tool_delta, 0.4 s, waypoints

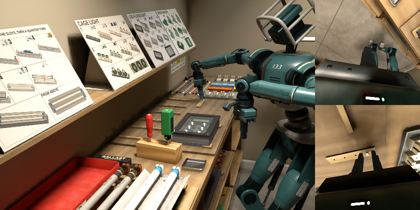R 278 628 2269, 17 98 -8, 33 2 94, 24. L 332 534 1328, 1 100 0, -19 1 98, 0. Base. Camera 675, -1 29 96, 100 2 0

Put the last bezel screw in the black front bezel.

R499501507500497500476 L499500500500500500500 B500500500
